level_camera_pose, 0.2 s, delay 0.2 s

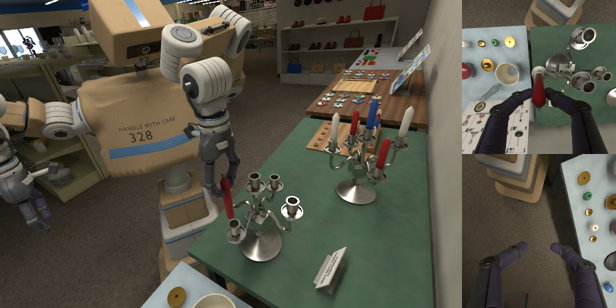R -514 377 385, 0 100 0, 55 0 -83, 38, tips 0 -28 146, 0 27 147. L -53 324 385, 0 100 0, 57 0 82, 15, tips 0 16 146, 0 -16 146. Base. Camera 637, -6 53 85, 99 12 0
R371594346500600500555500417038t500500500i500500500 L487581346500600500557500582015t500500500i500500500 B500500500

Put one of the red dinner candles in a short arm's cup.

Ri500500499 L487584346500600500557500582000t500489496i500518493
